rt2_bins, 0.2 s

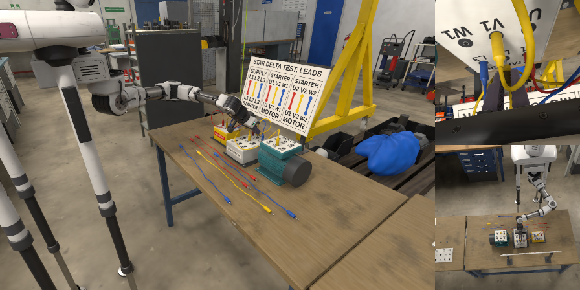R 842 -184 120, 68 0 -73, -1 100 -1, 12. Base. Camera 96 -963 610, 49 74 -47, 83 -55 -1

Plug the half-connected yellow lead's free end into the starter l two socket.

0 128 128 124 128 128 128 255 128 128 128
